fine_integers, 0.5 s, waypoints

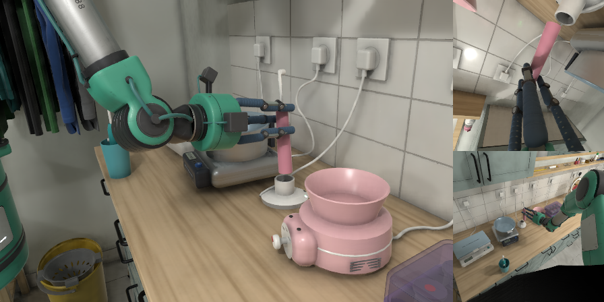R 749 280 192, 59 79 -17, -36 6 -93, 36. Camera 880 -399 388, -33 87 -35, 94 33 -7
74861,28029,19181,-15478,8198,-2236,3577

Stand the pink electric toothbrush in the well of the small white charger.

75118,28741,17693,-14972,8011,-590,2371
